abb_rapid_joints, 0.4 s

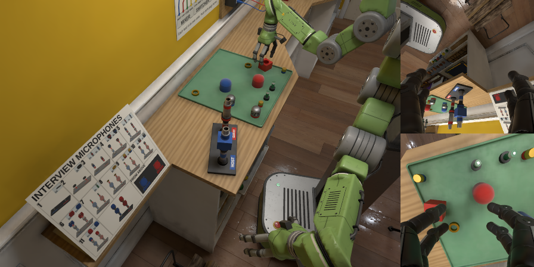R joints 35 -18 39 88 126 142 30, 361 -392 137, 0 1 -100, 51 86 1, 65, tips 19 -41 146, 18 40 147, -18 41 147, -18 -41 147. L joints 69 -6 57 51 135 161 -100, 304 502 181, 26 -43 -87, 85 52 0, 126, tips 18 74 147, 18 -74 147, -18 -74 147, -18 74 147. Torso joints 839. Base. Camera 435 830 946, 12 -64 -76, -98 -20 0
T_ROB_R: MoveAbsJ [35.3,-17.9,39.3,87.9,125.6,141.5,30.4], vmax, fine, tool0;
T_ROB_R: g_MoveTo 65.3;
T_ROB_R: Set_thumb [18.6,-40.9,146.3];
T_ROB_R: Set_index [18.4,40.4,146.7];
T_ROB_R: Set_middle [-18.4,41.2,147.0];
T_ROB_R: Set_ring [-18.4,-40.6,146.9];
T_ROB_L: MoveAbsJ [69.2,-6.4,56.7,50.6,134.9,161.4,-100.5], vmax, fine, tool0;
T_ROB_L: g_MoveTo 126.1;
T_ROB_L: Set_thumb [18.4,74.0,146.6];
T_ROB_L: Set_index [18.4,-74.1,146.5];
T_ROB_L: Set_middle [-18.4,-74.1,146.5];
T_ROB_L: Set_ring [-18.4,74.1,146.5];
Set_torso [838.5];
Set_base [0.0,0.0,0.0];

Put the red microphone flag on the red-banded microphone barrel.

T_ROB_R: MoveAbsJ [46.6,-8.0,30.9,80.8,132.8,130.6,33.4], vmax, fine, tool0;
T_ROB_R: g_MoveTo 65.4;
T_ROB_R: Set_thumb [18.5,-40.4,146.3];
T_ROB_R: Set_index [18.4,40.7,146.7];
T_ROB_R: Set_middle [-18.4,41.9,146.9];
T_ROB_R: Set_ring [-18.4,-40.9,146.9];
Set_base [0.1,0.1,0.0];
